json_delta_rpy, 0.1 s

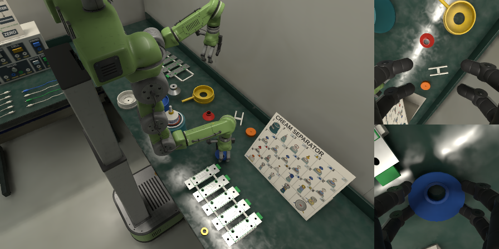R 394 -274 812, 0 1 -100, 49 87 1, 60, tips 19 -38 146, 18 38 146, -18 38 146, -18 -38 146. L 545 56 1176, 0 1 -100, 88 48 0, 57, tips 19 37 137, 18 -37 137, -18 -37 137, -18 36 137. Base. Camera -136 -773 1919, 34 54 -77, 83 -55 -2

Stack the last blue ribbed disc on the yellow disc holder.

{"right": {"position": {"x": -0.3, "y": 0.4, "z": 2.0}, "grip": 0.36}}
